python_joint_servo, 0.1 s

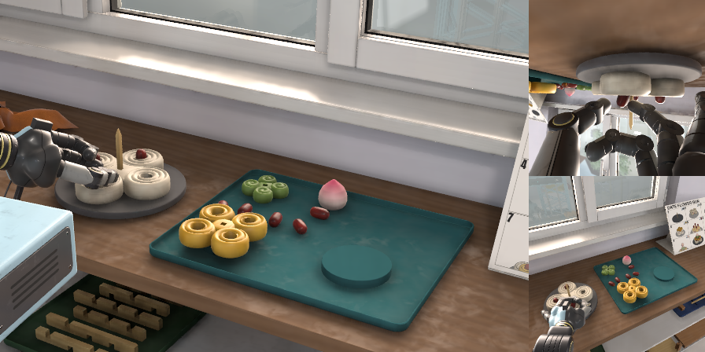R joints -96 100 -70 126 -63 -15 84, 662 146 70, 77 -47 -42, 53 85 2, 28, tips 0 -23 176, 30 124 157, 0 29 178, -30 -25 119. Torso joints 522. Camera -548 -597 716, 85 31 -42, 35 -94 2
arm.servo_j([-1.676, 1.743, -1.219, 2.197, -1.098, -0.260, 1.458])
arm.gripper.move(0.028)
arm.move_thumb(0.000, -0.023, 0.176)
arm.move_index(0.030, 0.124, 0.157)
arm.move_middle(0.000, 0.029, 0.178)
arm.move_ring(-0.030, -0.025, 0.119)
torso.move(0.522)

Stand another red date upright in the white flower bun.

arm.servo_j([-1.661, 1.744, -1.218, 2.190, -1.069, -0.258, 1.426])
